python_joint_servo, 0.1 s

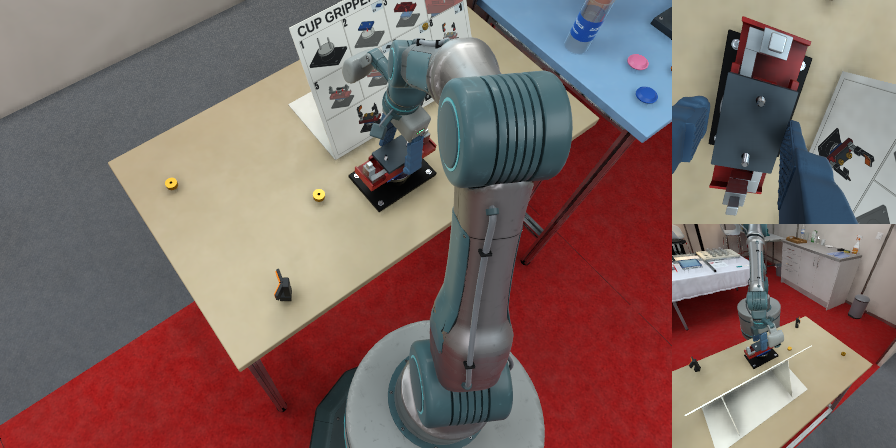R joints 15 19 114 5 41 56, 519 -112 98, 12 3 -99, 96 26 13, 66. Torso joints 125. Base. Camera -38 217 991, 42 -16 -89, -36 -93 0
arm.servo_j([0.256, 0.331, 1.989, 0.096, 0.710, 0.978])
arm.gripper.move(0.066)
torso.move(0.125)
base.move(0.000, 0.000, 0.000)

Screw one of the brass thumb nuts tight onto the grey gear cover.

arm.servo_j([0.253, 0.330, 1.986, 0.095, 0.713, 0.981])
